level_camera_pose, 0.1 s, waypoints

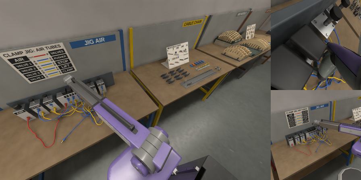R -510 746 611, -31 92 -25, 80 39 46, 0, tips 18 36 104, 20 59 103, 7 32 69, -8 29 64, -17 31 56. Base. Camera 838, 0 73 68, 100 0 0
R372687403469592475580539546000t500500500i500500500m500500500r500500500l500500500 B500500500

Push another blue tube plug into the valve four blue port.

R372687404470592474580539546000t500505497i500492496r499500499l500500501 B500499500
